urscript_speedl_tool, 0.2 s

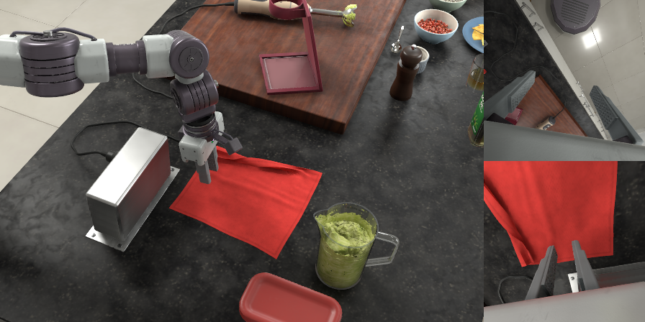R -44 995 854, 11 99 -4, -38 0 -93, 28. L -360 707 1264, 0 100 0, -36 0 93, 104. Camera 1025, 2 74 67, 100 -2 0

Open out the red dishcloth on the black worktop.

speedl(in_tool([0.017, -0.141, 0.014, -0.01, 0.13, -0.03]), a=5) # right
rq_move(187) # right
speedl(in_tool([0.000, 0.000, 0.000, 0.00, 0.00, 0.00]), a=5) # left
rq_move(0) # left
